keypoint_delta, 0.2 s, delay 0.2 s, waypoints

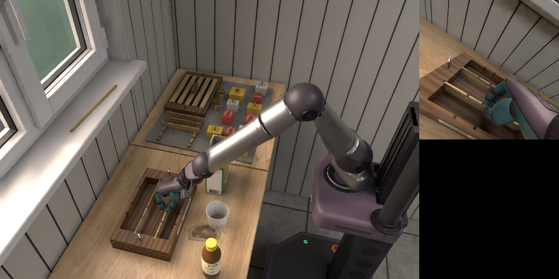R -147 997 713, -7 99 -14, -97 -3 25, 0, tips 15 39 124, 23 54 125, 7 53 125, -10 43 56, -22 42 51. Base. Camera 1052, 0 69 72, 100 1 0

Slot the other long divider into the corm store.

R500500500505499499496499501t500497500i500503500m500503500r500499500l501500500 B500500500
